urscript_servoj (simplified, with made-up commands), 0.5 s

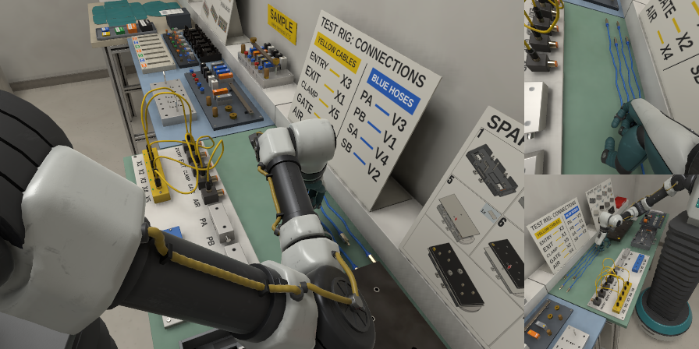R joints 0 45 100 43 -84 30, 379 -442 906, -35 22 -91, 86 -32 -41, 9, tips 17 30 106, 18 64 108, 7 43 74, -10 40 66, -21 39 59. Torso joints 446. Base. Camera -157 -351 1480, 77 -4 -64, -6 -100 0
servoj([0.0063, 0.7911, 1.7467, 0.7490, -1.4671, 0.5242])
rq_move(232)
set_thumb([0.017, 0.030, 0.106])
set_index([0.018, 0.064, 0.108])
set_middle([0.007, 0.043, 0.074])
set_ring([-0.010, 0.040, 0.066])
set_little([-0.021, 0.039, 0.059])
set_torso([0.446])
set_base([0.000, 0.000, 0.0000])

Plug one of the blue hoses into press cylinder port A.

servoj([-0.0389, 0.5797, 1.7303, 0.0122, -1.5360, 0.8852])
rq_move(231)
set_index([0.018, 0.065, 0.107])
set_base([0.000, 0.000, 0.0001])
